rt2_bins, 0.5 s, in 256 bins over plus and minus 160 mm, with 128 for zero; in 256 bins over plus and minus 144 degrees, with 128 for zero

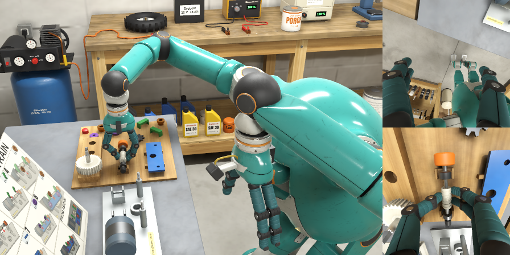R 485 -283 38, 0 0 -100, -96 27 0, 13, tips 0 -15 145, 12 15 147, -12 15 147. L 394 266 228, 0 0 -100, 0 -100 0, 126, tips 0 75 145, 12 -74 147, -12 -74 147. Base. Camera 716 741 742, -35 -79 -51, -91 41 -1

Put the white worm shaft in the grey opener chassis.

0 132 141 176 128 128 128 254 128 128 128 128 128 128 128 128 128 128 128 128 128 128 128 0 128 128 128 128 128 128 128 128 128 128 128 128
